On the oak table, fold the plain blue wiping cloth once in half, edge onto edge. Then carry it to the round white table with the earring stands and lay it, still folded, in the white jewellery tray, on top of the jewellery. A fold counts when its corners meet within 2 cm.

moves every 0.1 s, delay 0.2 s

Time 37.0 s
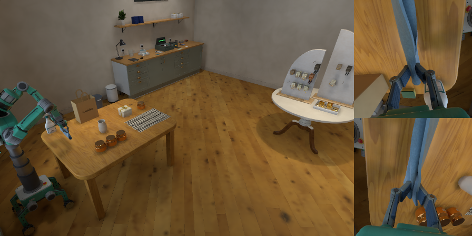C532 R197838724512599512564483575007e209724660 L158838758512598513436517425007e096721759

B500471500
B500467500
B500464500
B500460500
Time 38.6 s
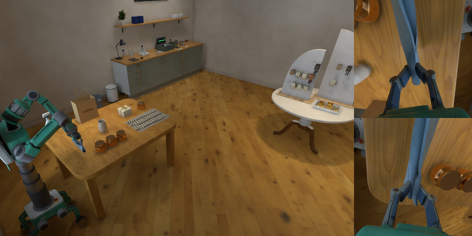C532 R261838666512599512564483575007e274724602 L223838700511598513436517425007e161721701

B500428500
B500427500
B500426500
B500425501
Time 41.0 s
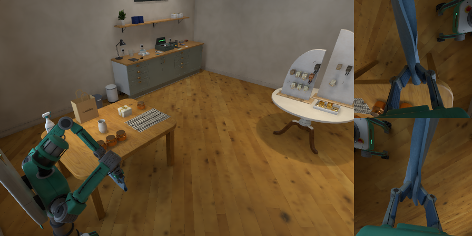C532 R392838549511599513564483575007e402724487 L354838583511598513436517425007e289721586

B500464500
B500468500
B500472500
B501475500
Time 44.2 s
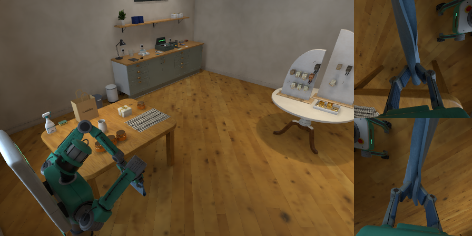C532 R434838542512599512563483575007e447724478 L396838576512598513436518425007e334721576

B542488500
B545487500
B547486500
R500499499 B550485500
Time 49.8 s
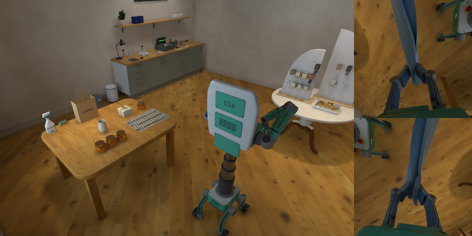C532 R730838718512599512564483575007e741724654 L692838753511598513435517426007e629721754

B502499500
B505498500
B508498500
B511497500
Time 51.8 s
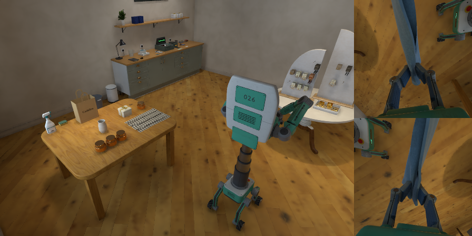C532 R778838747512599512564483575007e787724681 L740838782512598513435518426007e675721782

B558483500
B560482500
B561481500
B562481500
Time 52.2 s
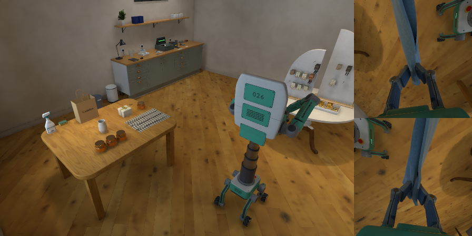C532 R803838762512599512564483575007e815724698 L765838797512598513435518426007e703721798

B564481500
B566480500
B567480500
B568480500
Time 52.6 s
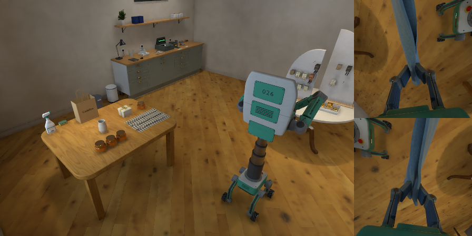C532 R825838775512599512564483575007e834724709 L787838810512598513435518426007e722721809

B570479500
B571479500
B571479501
B571478501
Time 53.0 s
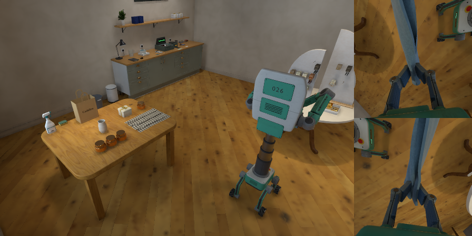C532 R856838794512599512564483575007e867724730 L818838828512598513435518426007e756721829

B572478500
B572478500
B573478500
B573478500
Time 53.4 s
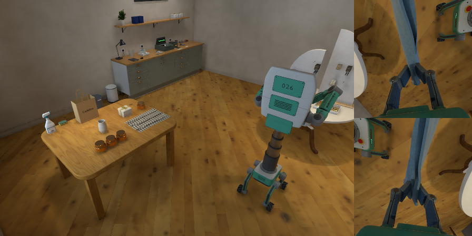C532 R884838811512599512564483575007e896724747 L846838845512598513436518426007e784721846

B573478500
B572478500
B572478500
B571479500
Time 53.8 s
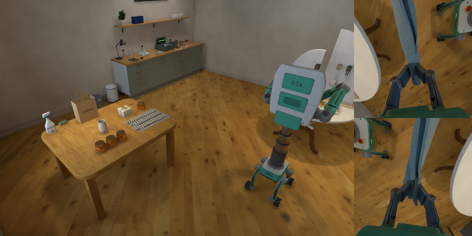C532 R913838828512599512564483575007e925724764 L875838862512598513436517426007e813721863

B571479500
B571479500
B570479501
B568479501
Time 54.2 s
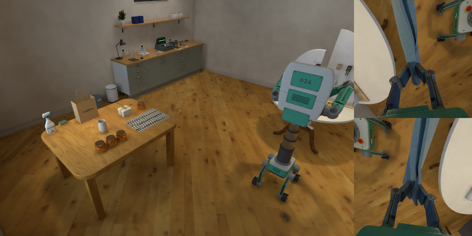C532 R941838845512599512564483575007e953724780 L903838879512598513436517426007e841721880

B566480500
B566480500
B565481500
B563481500
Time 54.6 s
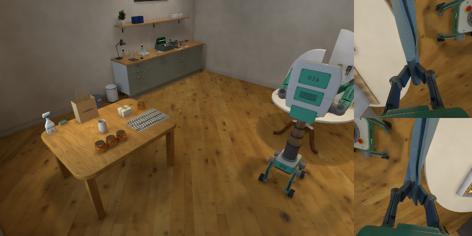C532 R967838860512599512564483575007e979724797 L929838895512598513436518425007e867721896

B561482500
B559482500
B557483500
B555483500
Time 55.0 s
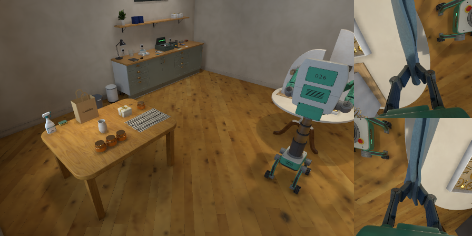C532 R989838873511599512564483575007e998724808 L951838908511598513436517425007e886721907

B553484500
B551484500
B548485500
B546486501
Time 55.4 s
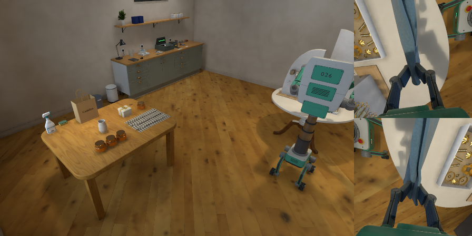C532 R999838886512599512564483575007e999724821 L972838921511598513436517425007e907721920

B544487501
B541488500
B538489500
B535490500
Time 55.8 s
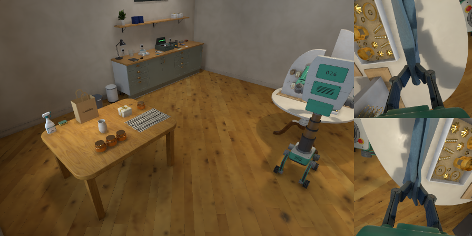C532 R999838897511599512564483575007e999724832 L990838932511598513436517425007e926721931

B532490500
B530491500
B527492500
B524493500
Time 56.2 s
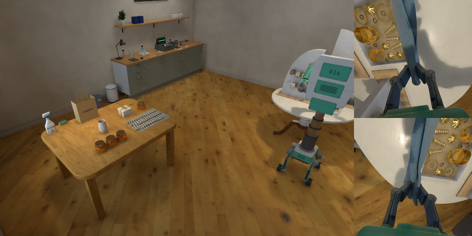C532 R999838906511599512564483575007e999724842 L999838941511598513436517425007e943721942

B521494500
B517495500
B514495500
B511496500
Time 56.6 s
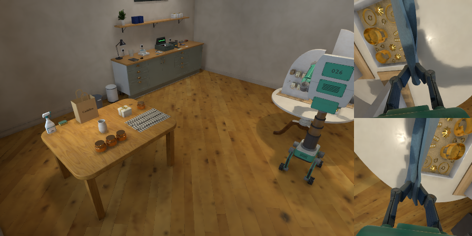C532 R999838911511599512564483575007e999724847 L999838946511598513436517425007e951721947

B508498500
B505499500
hold
hold
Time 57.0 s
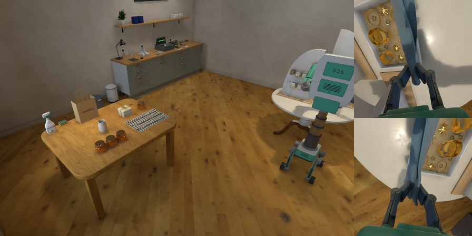C532 R999838913511599512564483575007e999724849 L999838948511598513436517425007e954721949

hold
hold
hold
hold
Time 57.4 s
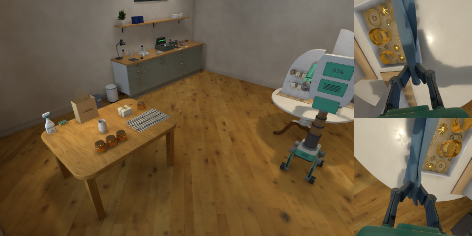C532 R999838913512599512564483575007e999724849 L999838948512598513436518425007e954721949

hold
hold
hold
hold
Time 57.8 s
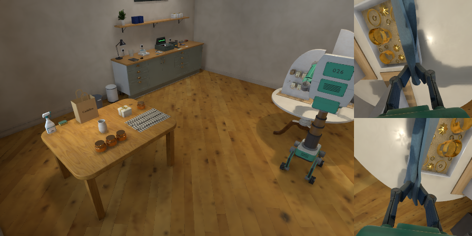C532 R999838913512599512564483575007e999724849 L999838948512598513436518425007e954721949

R501499502 L501499502
R503499505 L502499506
R506500511 L504500512
R508501517 L506500517
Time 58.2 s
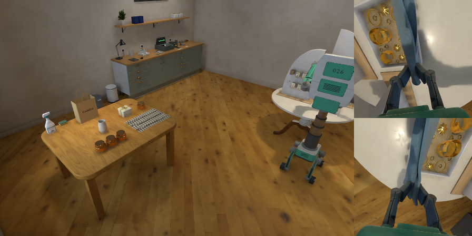C532 R999838914512599512564483575007e999724849 L999838948512598513436518425007e954721949

R511501522 L509501521
R513502524 L512501524
R514502525 L513502525
R513502525 L513502526
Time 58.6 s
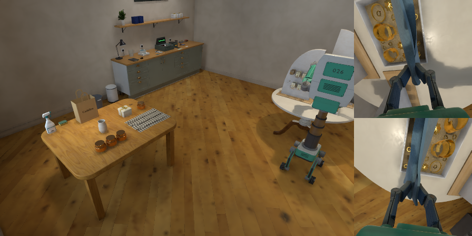C532 R999839922511599512564483575007e999729852 L999839957511599513436517425007e954725953

R512501525e503523511 L513501526
R511500524e502523511 L512501525
R511501521 L512502522
R510503519 L511503520
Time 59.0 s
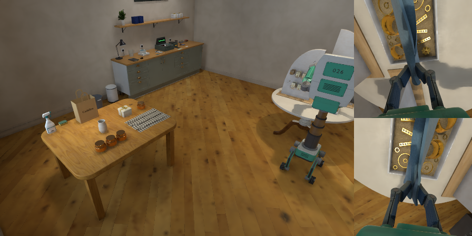C532 R999840934511599512564484575007e999737857 L999840969511599513436517425007e954732958

R509504516 L510503517
R508504512 L509504514500501500500
R506504509501501500500 L506504510e504518506
R504505506 L503505506e503515504
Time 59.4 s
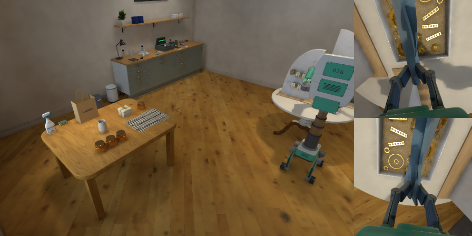C532 R999843943511599512564484575007e999746862 L999843978511599513435517426007e956741961

R502506502 L501507502e504512502
R501506499 L501508499e505511501
R499507496 L499508497e504509500
R496510493 L496510494e503508500
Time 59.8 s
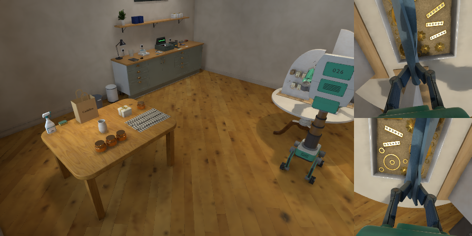C532 R999846945511599512565483575007e999749864 L999846980512599513435517426007e957744962

R493511491 L493509490e502505500
R491511490 L490509488e501502499
R488512487 L488511486e502501499
R487512486 L487512485e503502499
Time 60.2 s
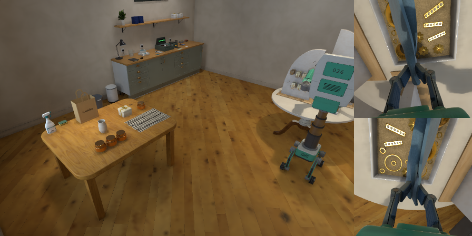C532 R999851942511599512565483574007e999750864 L999851977512598513435517426007e958745962

R488513487 L487513485e503503498
R488516487 L486516486e504505498
R489516488 L489516487e506506498
R490517488 L491516487e507508498
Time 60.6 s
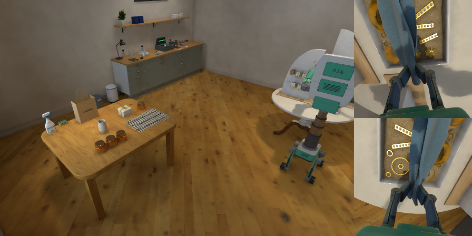C532 R999857938511599513565483574007e999750864 L999857972512598513435517426007e958744961

R491518488 L492518489e508510497
R491518490 L492518491e507511498
R491517491 L492516492e506511499
R493517493 L492515493e506511498
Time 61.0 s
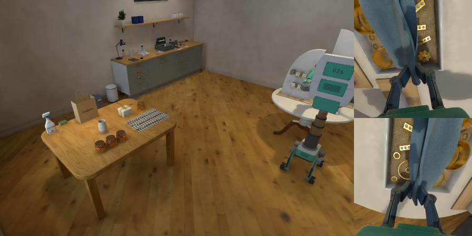C532 R999865933511599513565483574007e999751866 L999865967512599513435517426007e961746959

R495516494 L494515495e506512499
R496516493 L496515495e506514500
R497511496 L497512496e505512500
R498509497 L497509497e503511500
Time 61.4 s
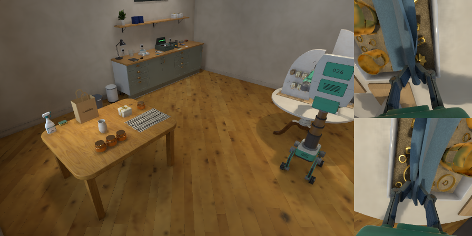C532 R999874930511599512565483575007e999755868 L999873965511599513435517426007e964749957

R499505498 L497506498e502509501
R499503498 L498504497e501508502
R500500499 Le500506502
hold
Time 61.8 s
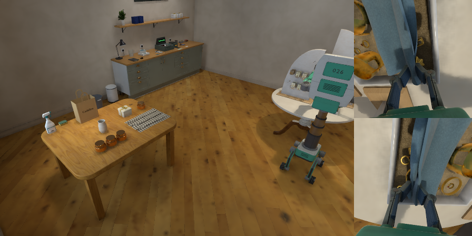C532 R999878929511599512565483575007e999758870 L999877964512599513435517426007e967752956

L499498499
hold
R499499499500500500505 L499499499500500500515
R499499499500500500503 L499499499501500500503
R499498499500500500512 L499498499501500500512
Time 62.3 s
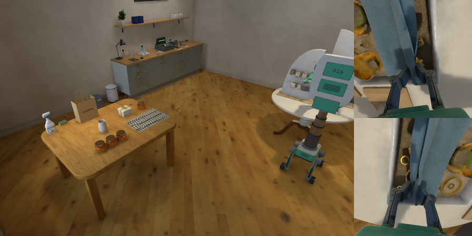C532 R999878929511599513565483575007e999758870 L999878964512599513435517426007e967752956

hold
R499497498500500500521 L499497499500500500521
R498496497 L499496498
R498496497500500499519 L498496498500500500525
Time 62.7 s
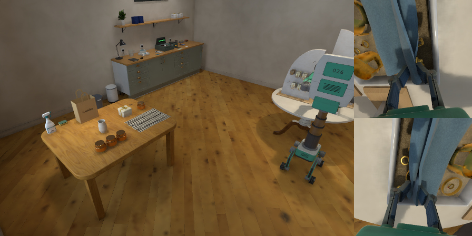C532 R999878929511599512564483575011e999758870 L999878964512598514435518426016e967752955

R498495497 L498495497
R498494497500500500509 L499494498500500500509
R498494498 L499494498
R499493499500500500509 L499493498500500500509
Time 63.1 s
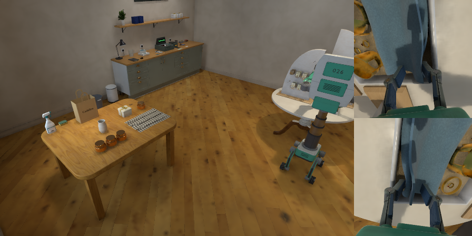C532 R999877928512599512564483575038e999757870 L999877963512598513436518426038e967751955

R500492499 L499492498
R499492498 L499492498
R499493498 L499494498
hold
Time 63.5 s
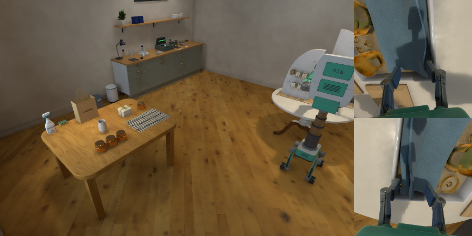C532 R999874928512599512564483575056e999754869 L999874963512598513436518426056e966748955

hold
hold
hold
R499494498500500500503 L499494498500500500503
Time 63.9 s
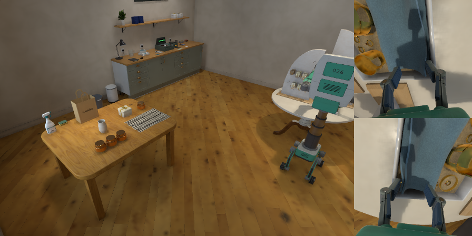C532 R999873928512599512564483575056e999753869 L999873963512598513435518426056e966748955

R499490498500500500508e506498495 L498490497500500500508
R499485497 L497485495e494493504
R498482495500500500511 L496483494500500500512
R494480494 L495481494
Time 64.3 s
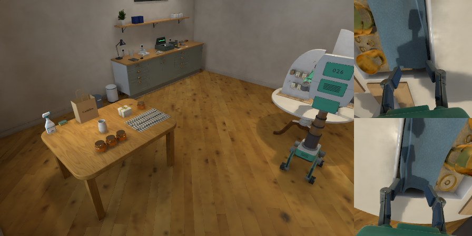C532 R999871928512599512564483575058e999752868 L999871963512598513435517426056e965746955

R493480493500500500504 L493480494500500500505
R493482493 L493481494
R493485494500500500503 L493484494
R495488496 L495487495
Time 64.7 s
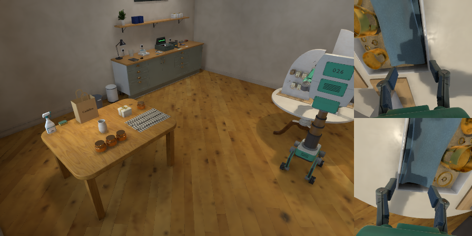C532 R999863926512599512564483575073e999745866 L999864960512598513435518426073e963739955

R497491497 L497490496
R499494498 L498494497
L499498498500500500505
hold
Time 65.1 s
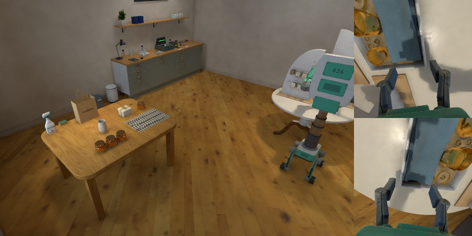C532 R999858924512599512564483575076e999740865 L999858959512598513436518426073e960734954

hold
L499498498500500500497
hold
hold
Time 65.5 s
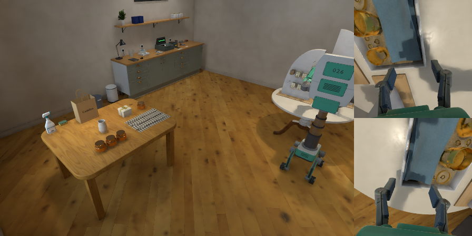C532 R999858924512599512564483575076e999740864 L999858958512598513436517426078e960734953

hold
hold
R497493496500500500504 L497493497501500500504
R494488493500500500509 L495488495501500500510
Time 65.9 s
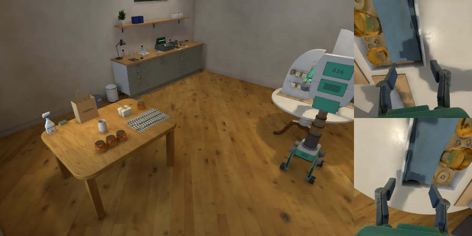C532 R999858924512599512564483575076e999740864 L999858958512598513436517425075e960733953

R492483491e501490493 L493483493
R492480491500500500516e502488491 L491482491500500500517
R492479490e501486491 L492480491
R491478488500500500507e499484491 L492479490500500500514
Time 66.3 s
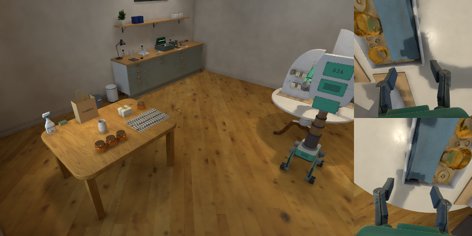C532 R999853921512599512564483575089e999734861 L999853956512598514436518426078e958727951

R490478488e498484490 L490478489
R489478489500500500508e498485490 L489477488500500500507
R489478488e499486490 L490477487
R490479488500501500505e499486489 L491478487499500501505
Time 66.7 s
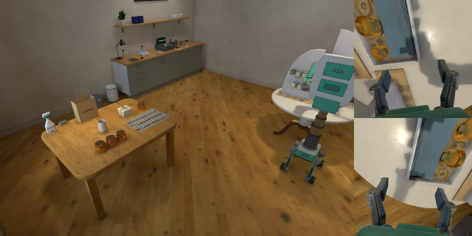C532 R999845918512599512564483575099e999727858 L999845953512598514436518426100e954721949

R491480490 L491480489
R492481491500500500504 L492481490500500500504
R493483492 L492484492
R494486493 L493487494
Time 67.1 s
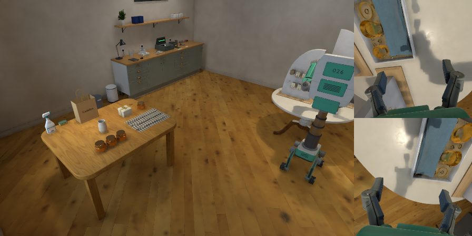C532 R999835913512598513565482574115e999718852 L999835947512598513435517426115e947712946

R497492496 L496493497
L499497499
L500499499
hold
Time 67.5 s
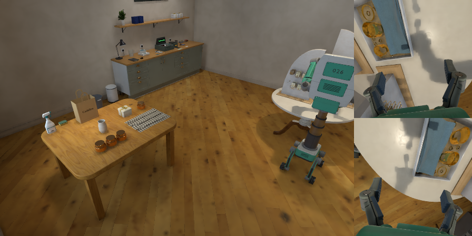C532 R999831910512598513565482574116e999716850 L999831945512598513435518426116e944710945

hold
hold
R500498499
hold
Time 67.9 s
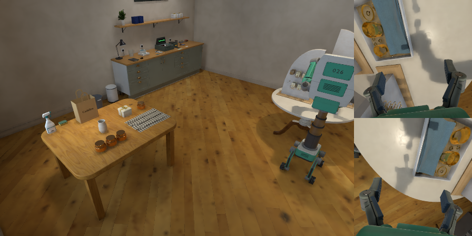C532 R999831910512598513565483574116e999716850 L999831945512598513435518426116e944710945

hold
hold
hold
hold
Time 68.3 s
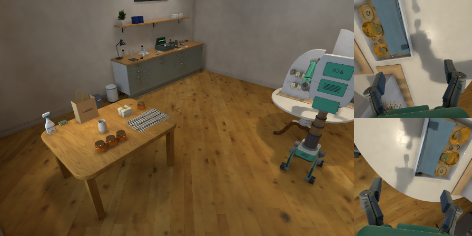C532 R999831910512598513565483574116e999716850 L999831945512598513435518426116e944710945

hold
hold
hold
hold
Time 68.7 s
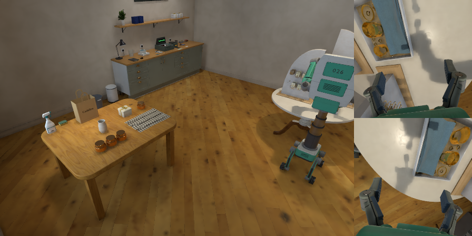C532 R999831910512598513565483574116e999716850 L999831945512598513435518426116e944710945

done
